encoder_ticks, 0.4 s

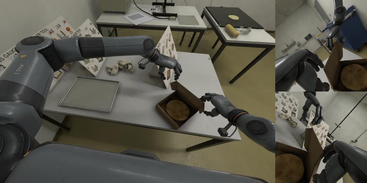R joints 74 121 -125 136 -60 -18 140, 414 -287 884, 33 9 -94, 91 25 34, 43, tips 17 17 124, 26 76 125, 6 77 125, -15 77 121. L joints 78 46 -74 99 121 -37 -42, 531 -102 944, -1 -32 -95, 4 95 -32, 43, tips 17 -17 123, 26 -76 125, 6 -76 125, -15 -77 120. Torso joints 614. Base. Camera 123 11 1358, 57 9 -82, 15 -99 0
2893,3423,625,3593,1362,1842,3644,43,17,17,124,26,76,125,6,77,125,-15,77,121,2933,2569,1202,3174,3423,1629,1568,43,17,-17,123,26,-76,125,6,-76,125,-15,-77,120,614,0,0,2048

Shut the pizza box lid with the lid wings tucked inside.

2882,3459,633,3627,1376,1845,3618,43,17,17,124,26,76,124,6,77,125,-15,77,121,2872,2477,1228,3067,3426,1593,1467,42,17,-17,123,26,-75,124,6,-76,125,-15,-77,120,615,0,0,2048
